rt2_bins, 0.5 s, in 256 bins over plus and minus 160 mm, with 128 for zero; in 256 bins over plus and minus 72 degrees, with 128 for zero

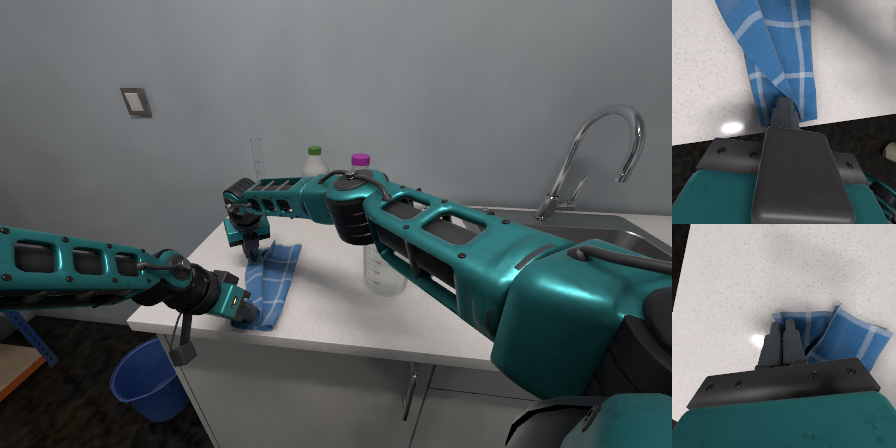R 705 -233 18, 39 -8 -92, -21 -98 0, 7. L 506 -148 20, 15 -53 -84, -84 -51 17, 0. Camera 109 -55 439, 68 -53 -51, -62 -79 0

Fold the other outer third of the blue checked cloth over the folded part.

0 128 127 132 128 128 128 235 128 128 128 128 128 128 255
